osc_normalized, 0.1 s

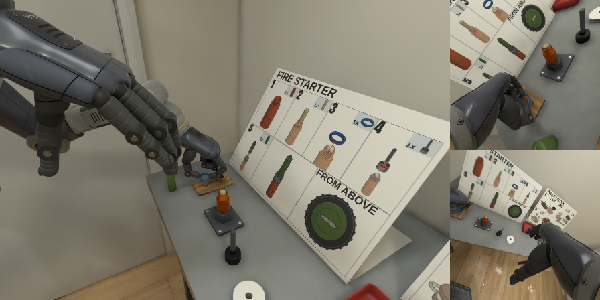R 424 -52 283, 0 0 -100, 100 0 0, 96, tips 15 -12 123, 21 106 124, 4 106 125, -13 107 122, -28 104 102. L 545 226 30, 0 0 -100, -97 26 0, 14, tips 17 -27 107, 17 -66 108, 6 -45 64, -10 -42 58, -22 -41 52. Camera 498 -287 421, 16 84 -51, 98 -20 -1

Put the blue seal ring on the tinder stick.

[0.000, 0.000, 0.000, 0.000, 0.000, 0.000, -1.00, 0.000, 0.000, 0.000, 0.000, 0.000, 0.000, 0.000, 0.000, 0.000, 0.000, 0.000, 0.000, 0.000, 0.000, 0.000, -0.001, 0.002, 0.003, 0.000, 0.000, 0.000, 1.00, 0.000, 0.000, 0.000, 0.000, 0.000, 0.000, 0.000, 0.000, 0.000, 0.000, 0.000, 0.000, 0.000, 0.000, 0.000]
